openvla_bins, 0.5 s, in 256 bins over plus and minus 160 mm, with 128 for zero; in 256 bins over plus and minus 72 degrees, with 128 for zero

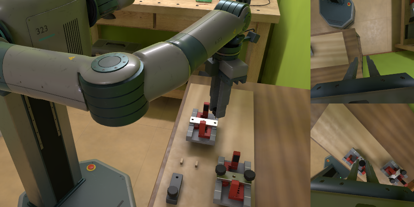R 171 17 810, 0 81 59, 36 55 -75, 24. L 300 -263 1073, 0 81 59, 25 -57 78, 33. Base. Camera 608, -1 -81 -59

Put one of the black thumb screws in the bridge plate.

129 134 133 128 126 126 43 128 128 128 128 128 128 65 128 128 128
